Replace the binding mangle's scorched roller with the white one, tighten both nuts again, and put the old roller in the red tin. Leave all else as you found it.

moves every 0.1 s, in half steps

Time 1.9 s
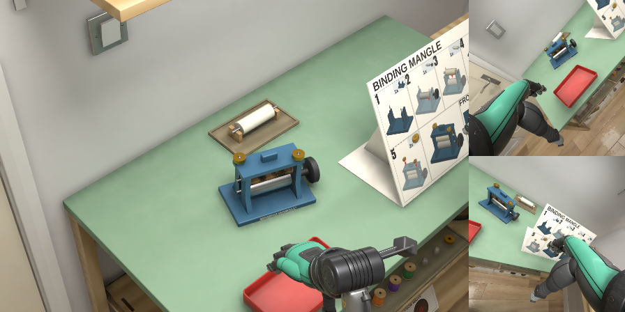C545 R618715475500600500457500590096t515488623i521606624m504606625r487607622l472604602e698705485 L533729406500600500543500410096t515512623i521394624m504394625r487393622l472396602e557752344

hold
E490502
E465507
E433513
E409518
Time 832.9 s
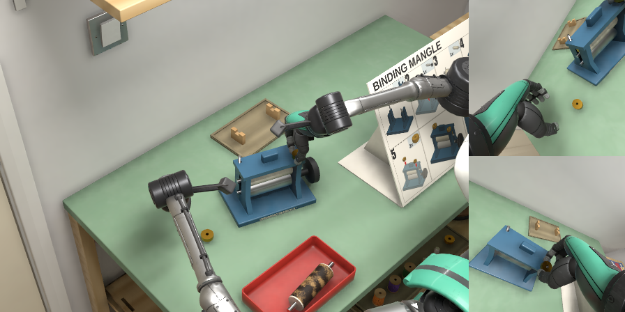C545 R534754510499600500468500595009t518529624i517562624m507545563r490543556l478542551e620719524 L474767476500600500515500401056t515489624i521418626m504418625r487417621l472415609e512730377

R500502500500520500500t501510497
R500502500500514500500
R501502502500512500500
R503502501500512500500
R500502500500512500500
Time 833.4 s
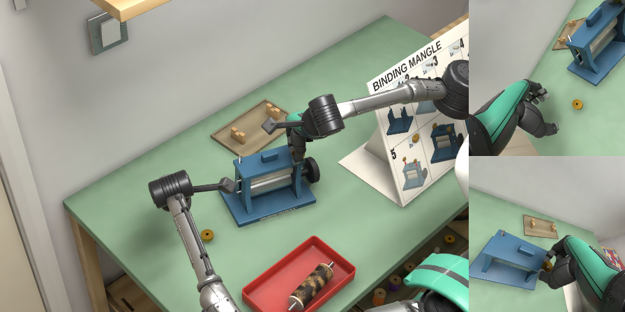C545 R534754510499600500480500598008t518530623i516561624m507545563r490543556l478542551e617719521 L474767476500600500515500401056t515489624i521418626m504418625r487417621l472415609e512730377

R500502500501512497500
R500502500499512498500t499508498
R502502499500512500500t498506499
R502502499500508500500t497506499i500492498
hold
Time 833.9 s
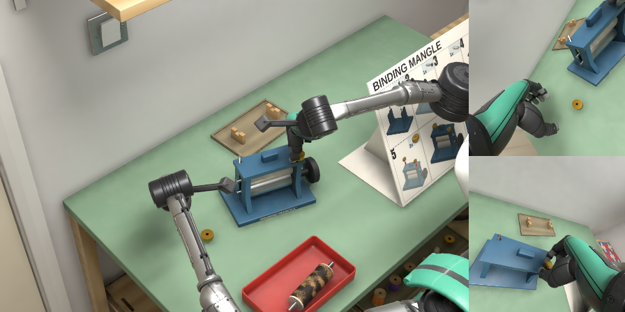C545 R533754510499600500489500599004t519533623i516559624m507545563r490543556l478542551e614719519 L474767476500600500515500401056t515489624i521418626m504418625r487417621l472415609e512730378

Ri501492498
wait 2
R503502498499514498500
R502502499499536498500
R500502500500554500500
R500502500500558500500t498506498
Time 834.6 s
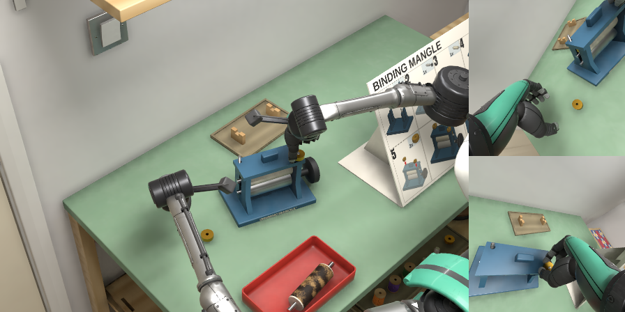C545 R533754511499600500511500599003t517533623i517558624m507545563r490543556l478542551e610718514 L474767476500600500515500401056t515489624i521418626m504418625r487417621l472415609e512730377

R500502500500554500500t499506498
R500502500499548498500
R502502499499546498500t500507498i501492498
R501502497500542500500
R501500494500524500500t499505499
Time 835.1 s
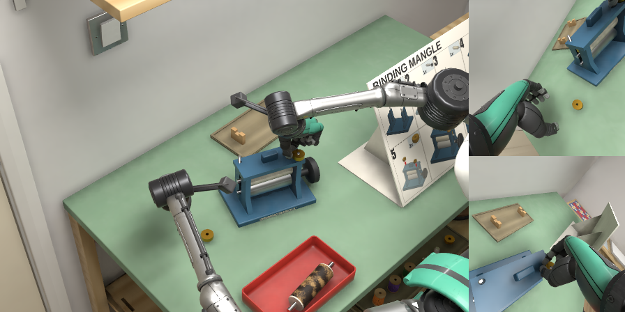C545 R532755512500600500552500585000t517538622i517554623m507545563r490543556l478542551e603710501 L474767476500600500515500401056t515489624i521418626m504418625r487417621l472415609e512730378

R501500494500508500500i500494498
Rt499504499
Rt500504499
R502498499500500500500
Rt499498501i500502501m500500502r500498502l500499501
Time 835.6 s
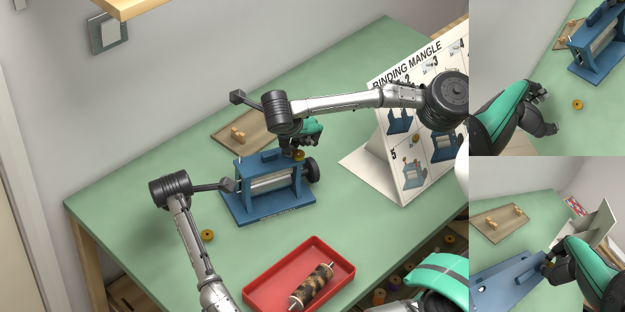C545 R532755512500600500556500583000t517539622i517552623m507545563r490543556l478542551e603709500 L474767476500600500515500401056t515489624i521418626m504418625r487417621l472415609e512730378

Rt499488502i499513502m500499504r500499503l501498506
Rt498484502i498518502m499499510r500499506l501498505
Rt499484502i498518502r500499505l501499507
Rt499487501i498514501
Rt500491501i499509501m500500502r500500502l500500502
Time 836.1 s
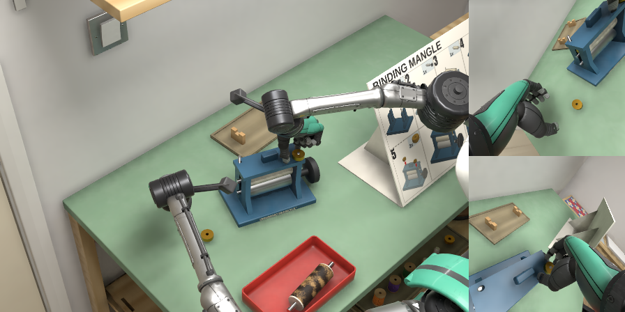C545 R533754512500600501556500583022t515521624i515572625m506544573r490541563l479539559e603709500 L475767476500600500515500401056t515489624i521418626m504418625r487417621l472415609e512730377

Ri499507500r500500502l500500501
Rt500497500i499504500m500500501r500500502
Rt500498500i500497500r500500502
Rt500499500i501495500
Rt500501500i501495500r500499501
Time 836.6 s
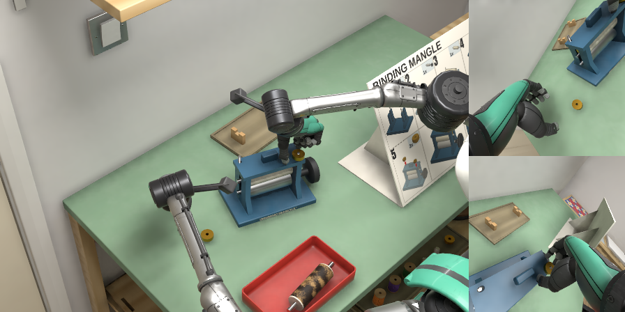C545 R533754512500600500556500583024t515519624i515573625m506543574r490541565l479539560e603709500 L475767476500600500515500401056t515489624i521418626m504418625r487417621l472415609e512730377

Ri500497500
hold
Rt501507499i501493499m500500499r500500499l500500499
Rt501512498i501488498m500500497r500500497l501500497
Rt501513498i501487497
Rm500500497r500500497l501500497
R497500495t499493502i500501500m500500499r500500499l500500499
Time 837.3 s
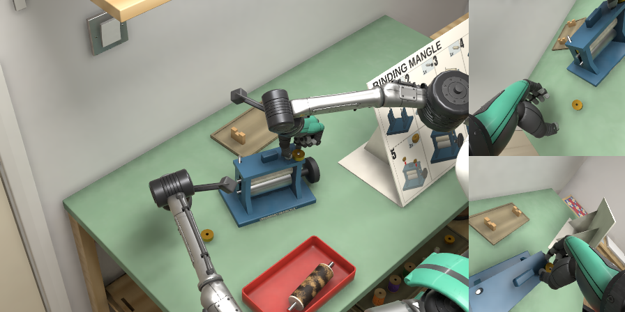C545 R533755512500600500556500583010t516532622i515570625m506543571r490540563l479539557e603709500 L475767476500600500515500401056t515489624i521418626m504418625r487417621l472415609e512730378

Rt499491502m500500502r500500502l500500502
Rt499490502m500499503r500501503l500500502
R498500497t500492501m500500502r500501503l500500502
R499500498t500493501i501498500m500501502r500500502l500500502
Rt500494501e502490496
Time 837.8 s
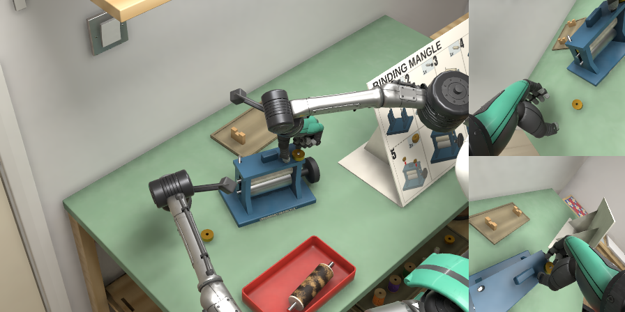C545 R533754512500600500556500583019t515524624i515573625m506543573r490541565l479539558e603709500 L474767476500600500515500401056t515489624i521418626m504418625r487417621l472415609e512730377

Ri501497500
R499500498
Rt499497500
Ri500496500
R499500498500494500500t499500500
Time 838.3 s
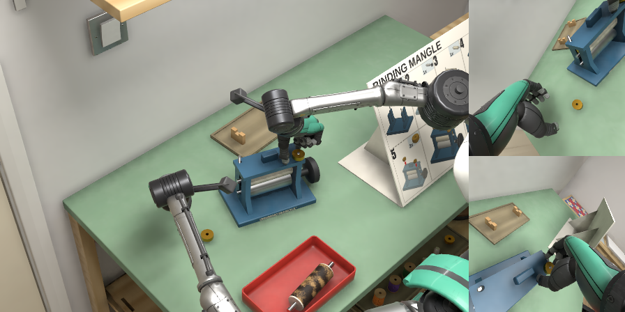C545 R533754512500600500556500583024t515519625i515573626m506544574r490540566l479539560e603708499 L475766476500600500515500401056t515489624i521418626m504418625r487417621l472415609e512730377

R502500499500480500500t500502500
R504502500500464500500t500503500i500495499
R504500502500458500500t501503500
R503500501500456500500i501495499
R503500501498452501500t500502500i501500500
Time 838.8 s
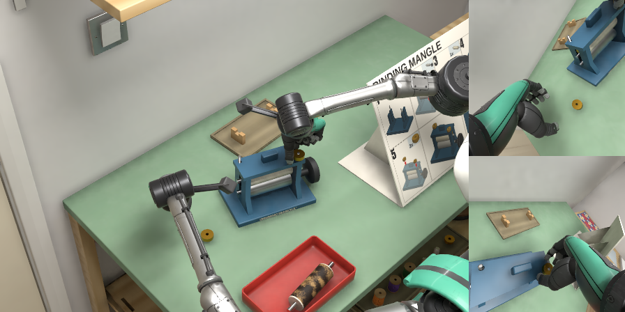C545 R533754512500600501529499596019t516522625i515569625m506544574r490540566l479539560e609704507 L474767476500600500515500401056t515489624i521418626m504418625r487417621l472415609e512730377

R506500501500446500500i500502500
R507500503500442500500t499501499
R505500504500440500500i499502500
R505500504500438500500
R505500504500438500500t497502500
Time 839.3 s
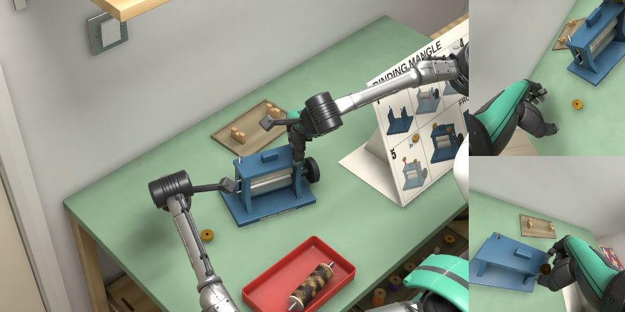C545 R534754512500600500477499597022t517520624i515571625m506544574r490540566l479539560e621701518 L474767476500600500515500401056t515489624i521418626m504418625r487417621l472415609e512730377

R503500505498452501500t497503500i500501501
R503500505498476501500
Rt496505499
R500500500500506500500t495506499i500501500
hold
